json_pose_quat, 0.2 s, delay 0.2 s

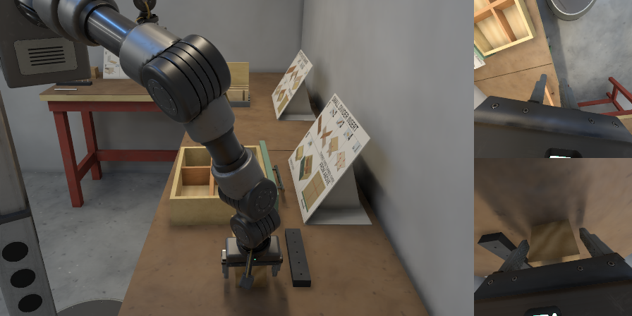R 336 -548 850, 20 35 -91, -88 48 0, 100. L 414 167 1188, 9 5 -99, -49 87 0, 26. Base. Camera -64 -1140 1469, 48 77 -42, 85 -53 0
{"right": {"position": [0.336, -0.548, 0.850], "rotation": [0.180, -0.500, 0.841, 0.104], "gripper": 0.100}, "left": {"position": [0.414, 0.167, 1.188], "rotation": [0.051, -0.256, 0.965, 0.012], "gripper": 0.026}, "base": [0.000, 0.000, 0.000]}

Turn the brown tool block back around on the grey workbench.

{"right": {"rotation": [0.179, -0.500, 0.841, 0.103], "gripper": 0.055}, "left": {"position": [0.413, 0.167, 1.188]}}
